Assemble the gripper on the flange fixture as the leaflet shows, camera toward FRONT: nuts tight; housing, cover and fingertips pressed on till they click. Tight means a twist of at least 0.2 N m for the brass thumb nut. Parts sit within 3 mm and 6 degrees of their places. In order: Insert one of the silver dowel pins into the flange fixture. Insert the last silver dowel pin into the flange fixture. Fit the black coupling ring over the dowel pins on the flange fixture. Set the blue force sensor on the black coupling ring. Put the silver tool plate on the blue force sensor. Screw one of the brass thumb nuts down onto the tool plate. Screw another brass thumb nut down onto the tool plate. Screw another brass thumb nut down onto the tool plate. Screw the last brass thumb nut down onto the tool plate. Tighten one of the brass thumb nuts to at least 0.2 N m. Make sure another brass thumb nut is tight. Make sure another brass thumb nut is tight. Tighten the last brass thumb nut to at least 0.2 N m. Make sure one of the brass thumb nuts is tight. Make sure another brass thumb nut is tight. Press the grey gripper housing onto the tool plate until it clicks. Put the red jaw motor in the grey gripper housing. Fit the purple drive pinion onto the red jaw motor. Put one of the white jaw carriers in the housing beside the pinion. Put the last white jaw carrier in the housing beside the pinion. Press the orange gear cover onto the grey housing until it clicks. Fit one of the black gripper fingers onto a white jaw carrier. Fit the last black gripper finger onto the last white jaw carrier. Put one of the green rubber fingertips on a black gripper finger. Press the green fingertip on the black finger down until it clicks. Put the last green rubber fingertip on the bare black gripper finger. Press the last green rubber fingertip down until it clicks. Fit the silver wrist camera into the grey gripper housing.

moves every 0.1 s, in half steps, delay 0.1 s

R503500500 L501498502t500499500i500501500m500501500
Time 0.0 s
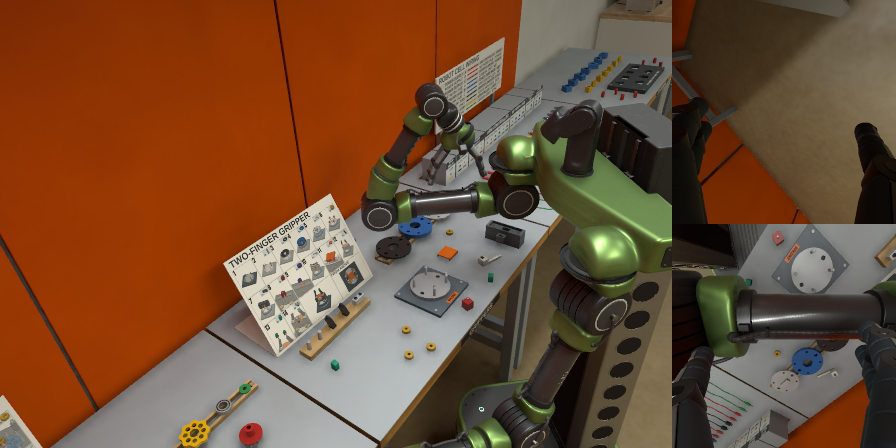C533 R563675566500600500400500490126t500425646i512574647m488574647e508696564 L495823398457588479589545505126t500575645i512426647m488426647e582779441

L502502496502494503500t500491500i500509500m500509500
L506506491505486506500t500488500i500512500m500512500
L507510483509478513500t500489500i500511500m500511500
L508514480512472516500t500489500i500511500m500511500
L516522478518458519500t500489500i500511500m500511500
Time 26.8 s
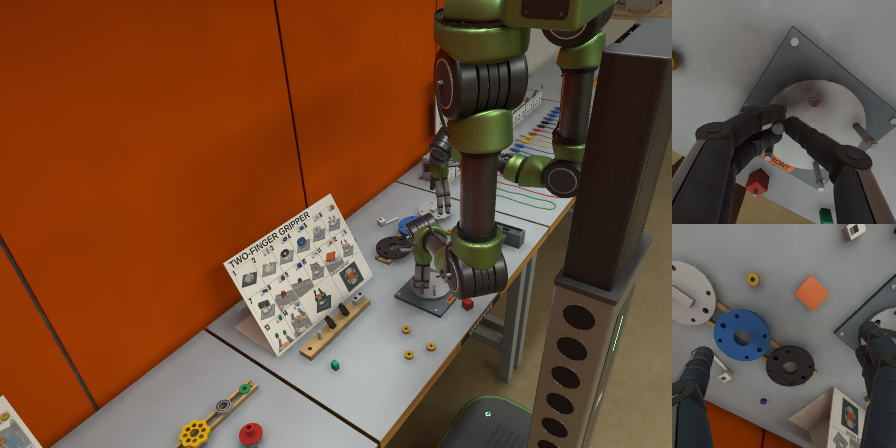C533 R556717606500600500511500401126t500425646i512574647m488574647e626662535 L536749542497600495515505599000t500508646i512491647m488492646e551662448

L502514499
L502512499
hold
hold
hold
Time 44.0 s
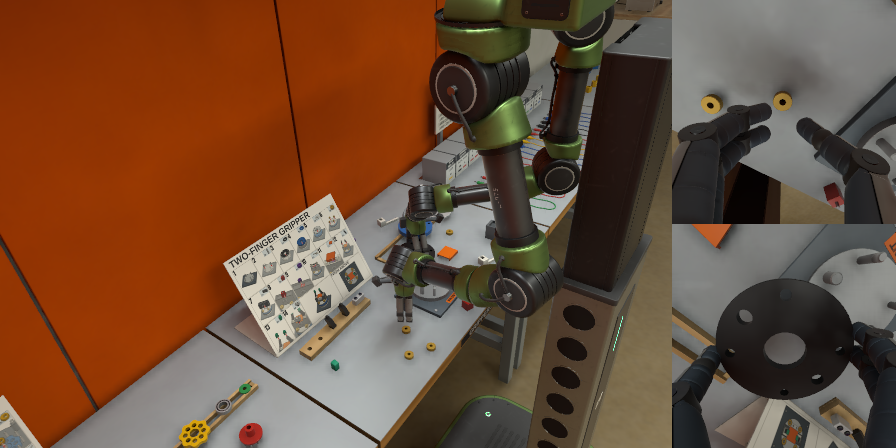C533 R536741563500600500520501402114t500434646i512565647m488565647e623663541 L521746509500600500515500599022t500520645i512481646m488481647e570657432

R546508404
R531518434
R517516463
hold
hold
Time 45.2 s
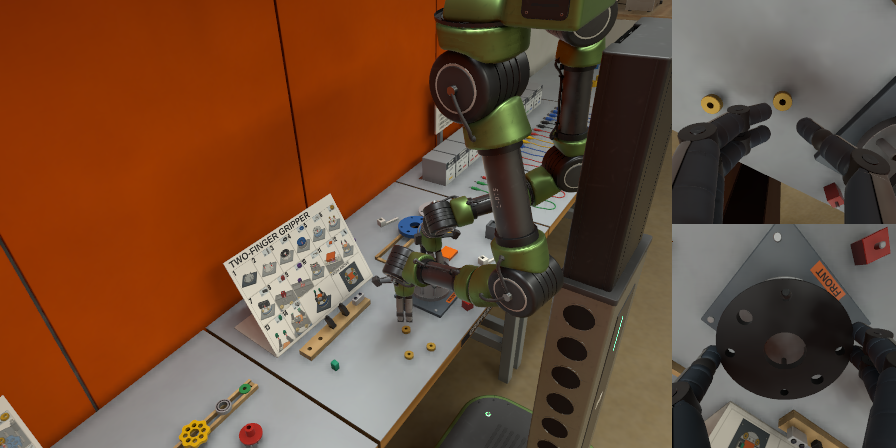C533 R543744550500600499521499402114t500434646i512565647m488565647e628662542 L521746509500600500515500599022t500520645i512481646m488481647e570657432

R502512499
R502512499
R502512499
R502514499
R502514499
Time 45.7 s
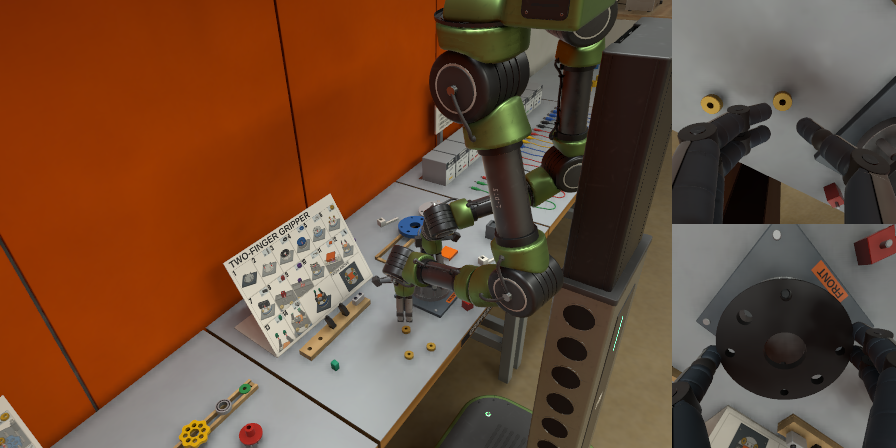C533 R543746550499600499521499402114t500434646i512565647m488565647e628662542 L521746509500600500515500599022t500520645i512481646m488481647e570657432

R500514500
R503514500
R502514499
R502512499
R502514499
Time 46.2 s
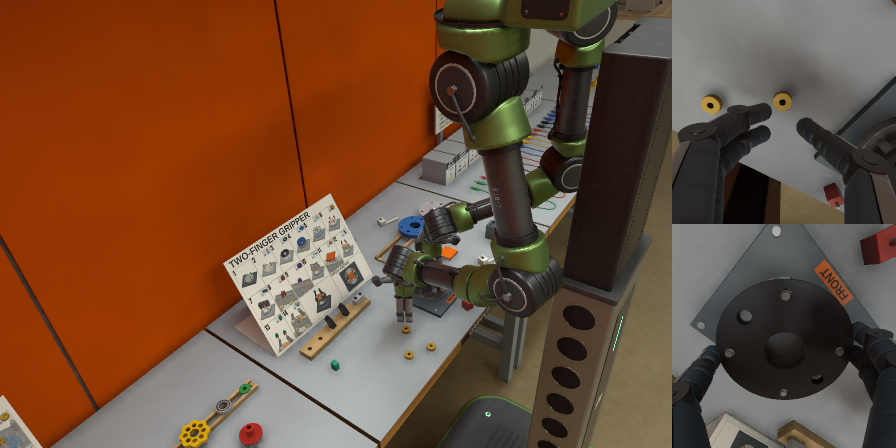C533 R543749550499600499521499402114t500434646i512565647m488565647e626662542 L521746509500600500515500599022t500520645i512481646m488481647e570657432

R503514500501500502500
R502514499
R502512499
R502512499
R502512499
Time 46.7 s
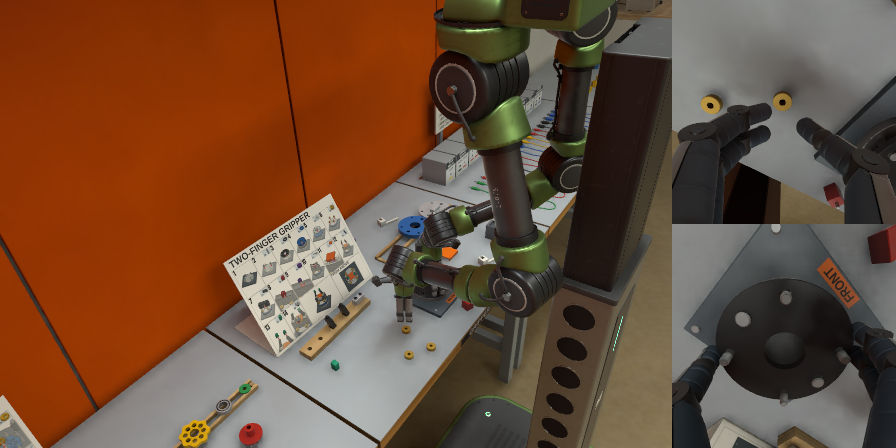C533 R543752550499600499521500402114t500434646i512565647m488565647e626663542 L521746509500600500515500599022t500520645i512481646m488481647e570657432

R502514499
R502514499
R502514499
hold
hold
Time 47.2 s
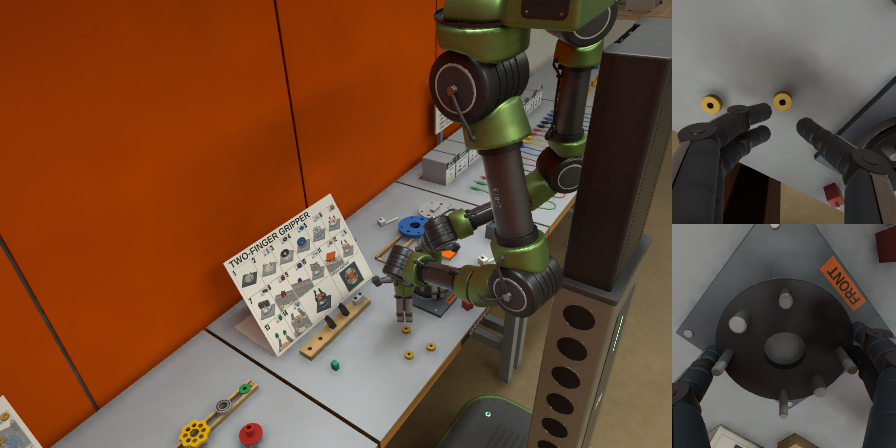C533 R543755549499600499521500402114t500434646i512565647m488565647e624663542 L521746509500600500515500599022t500520645i512481646m488481647e570657432

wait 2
R503500500t500506501i500494501m500494501
Rt500501500i500500501m500500501
Rt500499500i500502500m500502500
Rt500498500i500503500m500503500
Rt500496501i500503500m500503500
R502498499t500494500i500506500m500506500
Rt500494500i500505500m500505500
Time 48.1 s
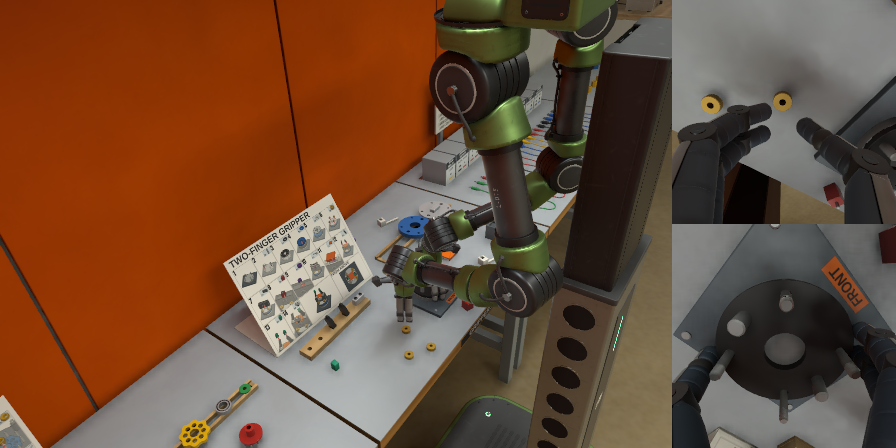C533 R543756550499600499521500402122t500430646i512569647m488569647e624663542 L521746509500600500515500599022t500520645i512481646m488481647e570657432

Rm500504500
Ri500501500
hold
R500490500
R502474499
R505452506
R514430517
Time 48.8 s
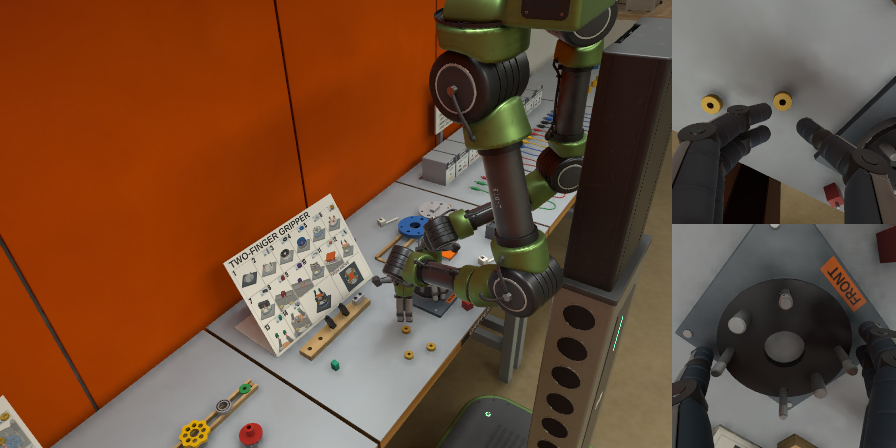C533 R543754549499600499521500402126t500425646i512574647m488574647e626663542 L521746509500600500515500599022t500520645i512481646m488481647e570657432

R526422545
R541428580
R544446616
R540468642502502499500
R526488659
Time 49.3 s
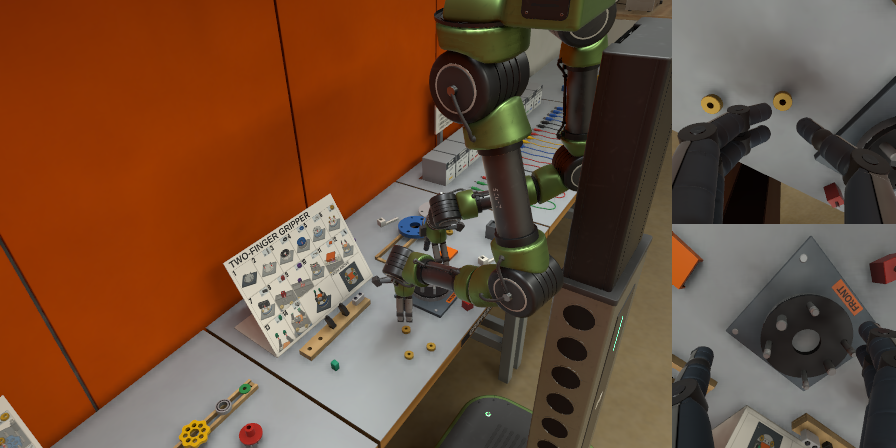C533 R548741563499600499521499402126t500425646i512574647m488574647e636661539 L521746509500600500515500599022t500520645i512481646m488481647e570657432

R511502666
R495512669
R483518670
R472524669
R465528667
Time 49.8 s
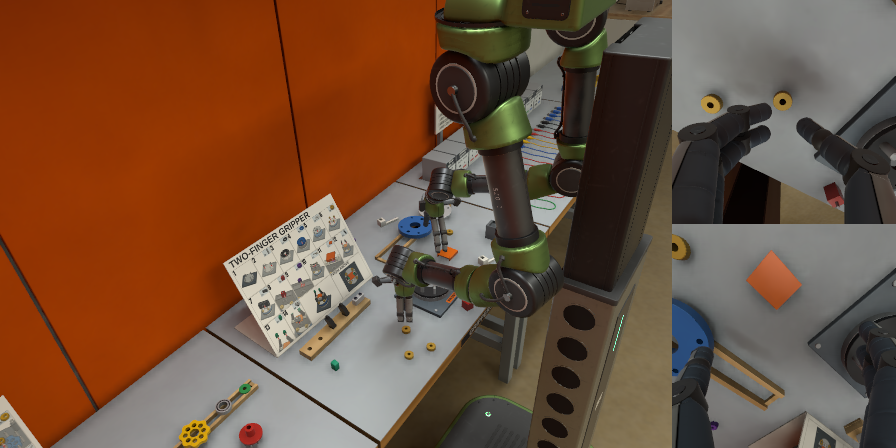C533 R549742595499600499520499402126t500425646i512574647m488574647e623663539 L521746509500600500515500599022t500520645i512481646m488481647e570657432

R460530658
R461532642503500497500
R465532616
R471530582
R482524551
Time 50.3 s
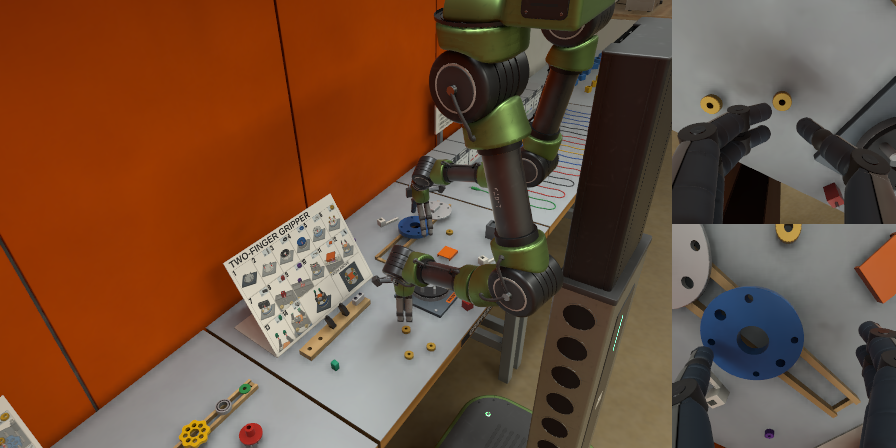C533 R542748624501600499520499402126t500425646i512574647m488574647e604661555 L521746509500600500515500599022t500520645i512481646m488481647e570657432

hold
hold
R500500500501500502500
hold
hold
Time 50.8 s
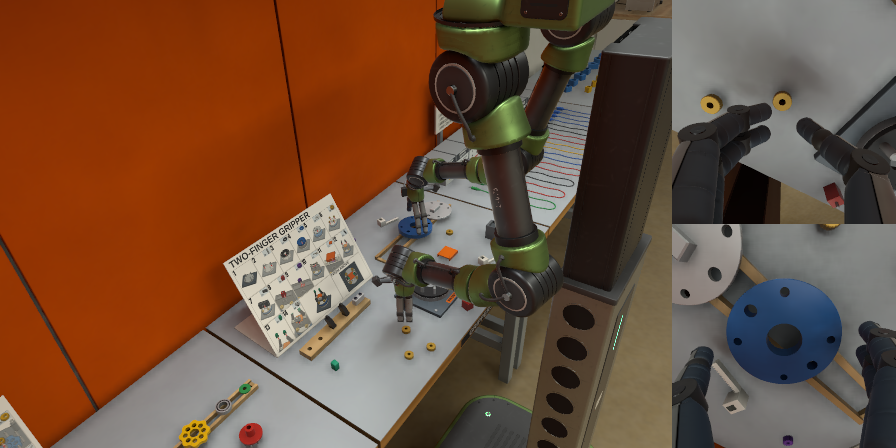C533 R540751629500600500520500402126t500425646i512574647m488574647e601660558 L521746509500600500515500599022t500520645i512481646m488481647e570657431

hold
hold
R502514499
R502530499
R502542499
R500542500
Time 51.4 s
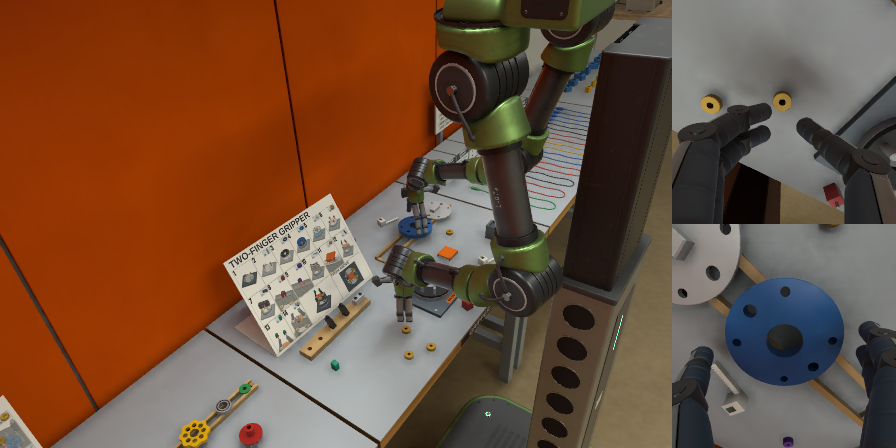C533 R540754628500600500520500402126t500425646i512574647m488574647e600659559 L521746509500600500515500599022t500520645i512481646m488481647e570657432

R500530500
hold
hold
hold
hold
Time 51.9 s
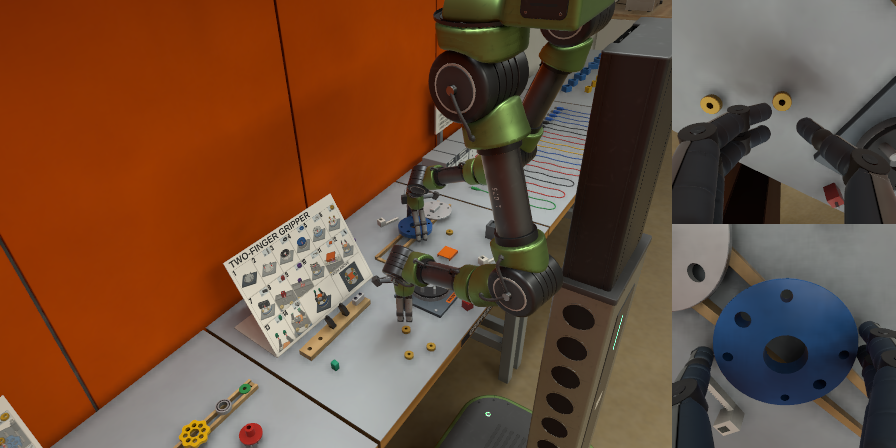C533 R540758629500600500520500402126t500425646i512574647m488574647e598658561 L521746509500600500515500599022t500520645i512481646m488481647e570657432

Rt500505500i500495500m500495500
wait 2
Rt500504500i500496500m500496500
Rt500504500i500496500m500496500
Rt500504500i500496500m500496500
Rt500499500i500501500m500501500
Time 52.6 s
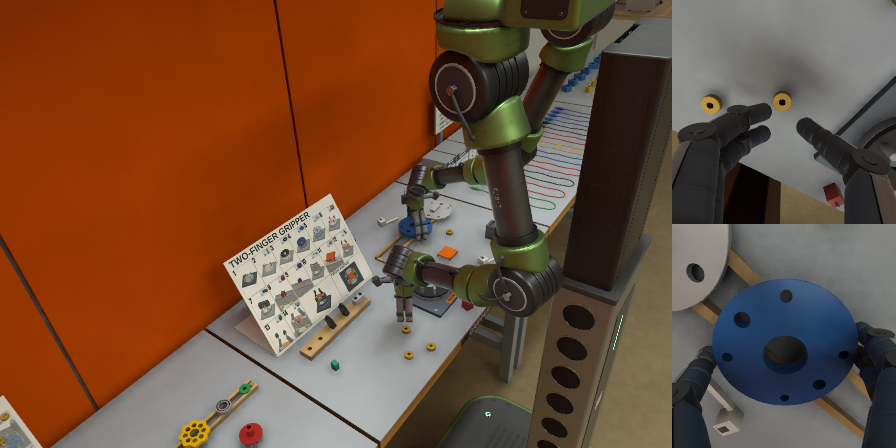C533 R540759629500600500520500402119t500431646i512567647m488567647e598658561 L521746509500600500515500599022t500520645i512481646m488481647e570657432

Rt500505501i500496501m500497501
Rt500511503i500492502m500493502
Rt500515503i500488502m500489502
Rm500489502
Rt500514502i500488502m500488502
Rm500489502
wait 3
R502492499
R501484494
R501464476
R501442448
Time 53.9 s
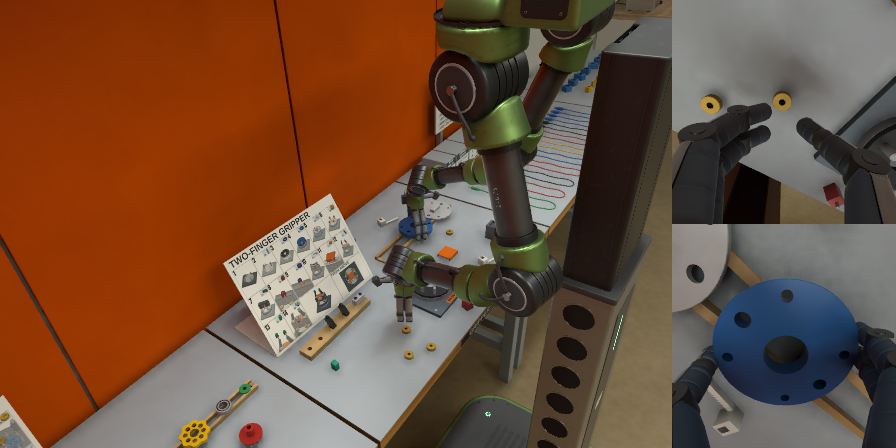C533 R540758628500600500520500402114t500434646i512566647m488566647e599659560 L521746509500600500515500599022t500520645i512481646m488481647e570657431

R505432404
R506430364
R507438337
R507448324
R508460319
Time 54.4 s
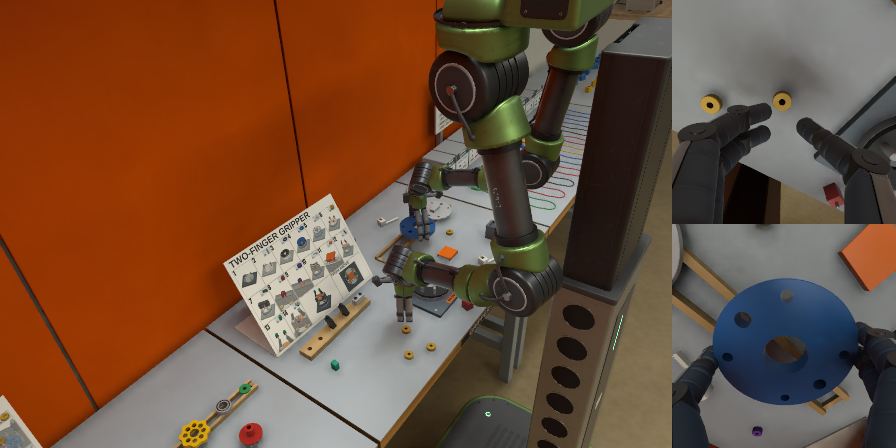C533 R540746607500600501520501402114t500435646i512566647m488566647e615663544 L521746509500600500515500599022t500520645i512481646m488481647e570657431

R508470316
R508478316
R510484318
R507492327
R508500344
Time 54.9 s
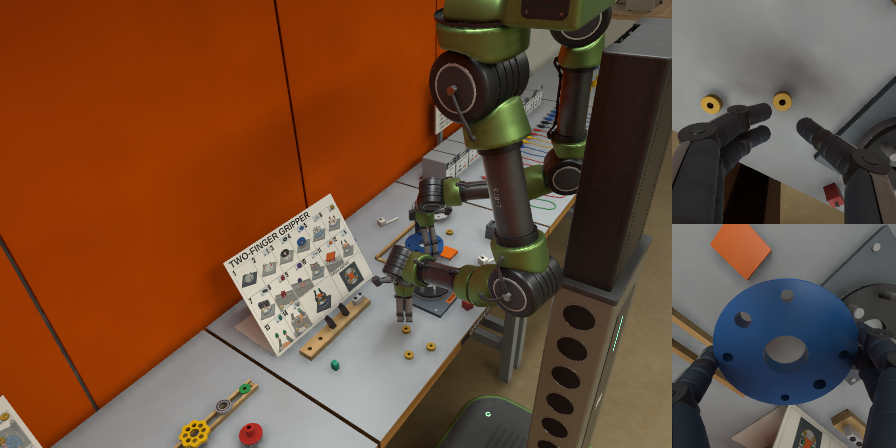C533 R542740570500600501520501402114t500435646i512566647m488566647e628662540 L521746509500600500515500599022t500520645i512481646m488481647e570657432

R506510380
R503518415
R502516452
hold
hold
